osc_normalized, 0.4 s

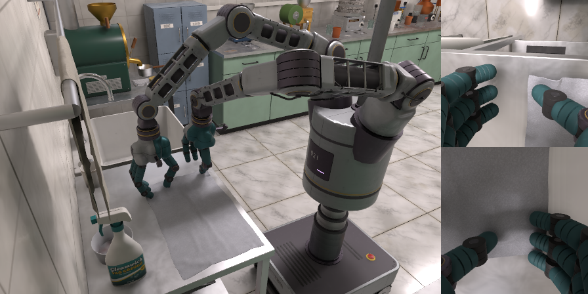R 839 -191 889, -1 0 -100, 100 2 -1, 52, tips 0 -43 232, 37 36 234, 0 37 234, -37 36 234. L 624 -258 900, 0 -22 -97, 0 97 -22, 56, tips 0 44 232, 37 -41 235, 0 -41 234, -37 -41 234. Camera 1034 856 1695, -36 -78 -52, -91 42 0

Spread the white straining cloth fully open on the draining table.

[-0.004, -0.108, -0.001, 0.011, 0.003, -0.011, 0.50, 0.000, 0.000, 0.000, 0.000, 0.000, 0.000, 0.000, 0.000, 0.000, 0.000, 0.000, 0.000, 0.001, -0.101, 0.000, 0.000, 0.000, 0.000, 0.44, 0.000, 0.000, 0.000, 0.000, 0.000, 0.000, 0.000, 0.000, 0.000, 0.000, 0.000, 0.000]
